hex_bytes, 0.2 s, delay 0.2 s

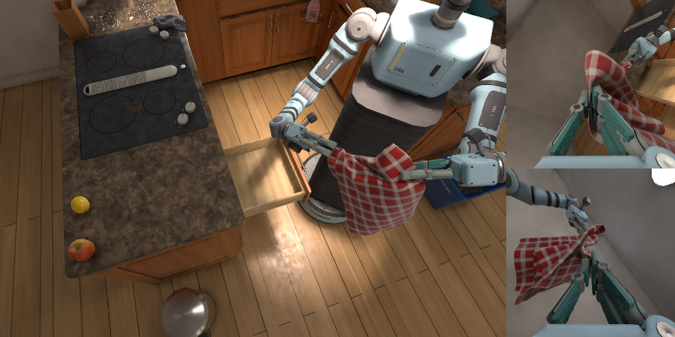R 210 664 385, 53 -52 -67, -64 -76 8, 2. L 343 555 259, -96 29 5, 25 73 63, 3. Camera 1970, 0 90 44, 100 0 0

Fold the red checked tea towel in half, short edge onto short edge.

7FC7AE8147817C8647FFF7F57CB81C8237917D7FFF
